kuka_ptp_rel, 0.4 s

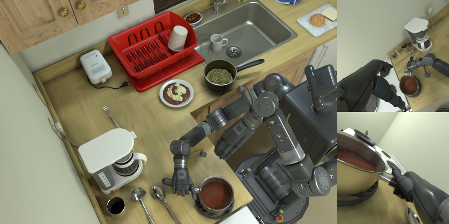R joints 51 16 -24 74 69 -66 -40, 620 -63 43, 20 36 -91, 46 79 41, 0, tips 54 100 78, 22 32 66, 5 35 68, -11 35 64, -28 39 63. L joints 122 3 -61 75 74 -115 67, 435 -41 415, 0 0 -100, -100 0 0, 96, tips 15 12 123, 21 -106 124, 4 -106 125, -13 -107 122, -28 -104 102. Torso joints 295. Camera 840 324 1485, -22 -48 -85, -86 50 -6

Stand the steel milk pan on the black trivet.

R: PTP_REL {A1 -0.18, A2 -0.08, A3 -0.01, A4 -0.29, A5 0.04, A6 0.23, A7 -0.39}
